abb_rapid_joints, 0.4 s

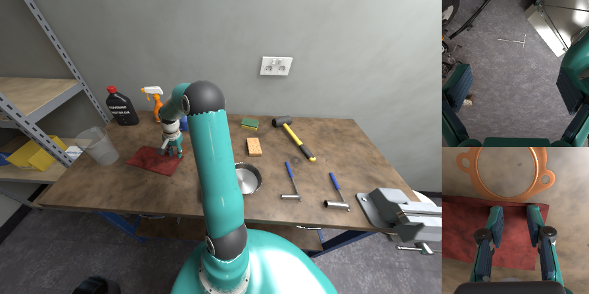R joints 52 12 103 -11 45 54, 319 -559 21, 10 -2 -99, -98 18 -11, 29. L joints -13 5 102 -20 79 -27, 400 220 196, 0 0 -100, -71 -71 0, 96. Torso joints 518. Camera 66 -80 595, 5 -68 -73, -100 -7 0
T_ROB_R: MoveAbsJ [51.7,12.0,103.1,-11.2,45.2,54.1], vmax, fine, tool0;
T_ROB_R: g_MoveTo 29.5;
T_ROB_L: MoveAbsJ [-13.0,5.0,101.7,-19.9,78.5,-27.0], vmax, fine, tool0;
T_ROB_L: g_MoveTo 96.0;
Set_torso [518.2];

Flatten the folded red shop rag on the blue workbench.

T_ROB_R: MoveAbsJ [42.0,15.6,92.2,-15.6,57.2,66.3], vmax, fine, tool0;
T_ROB_R: g_MoveTo 44.8;
